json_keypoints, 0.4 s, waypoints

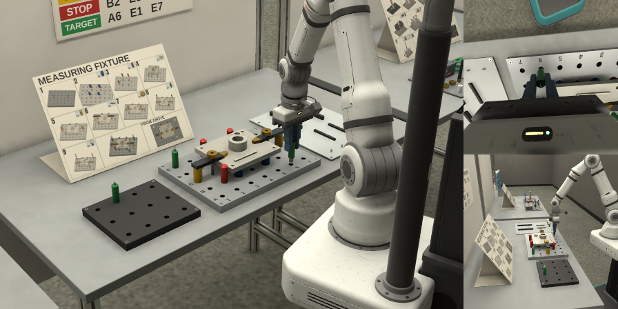R 394 -258 81, 0 0 -100, 26 97 0, 17. Camera -390 1185 949, 49 -72 -48, -83 -56 0
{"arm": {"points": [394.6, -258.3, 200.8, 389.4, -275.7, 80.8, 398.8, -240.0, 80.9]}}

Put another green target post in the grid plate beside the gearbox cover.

{"arm": {"points": [394.9, -257.9, 183.2, 391.8, -267.1, 63.2, 396.9, -247.8, 63.2]}}
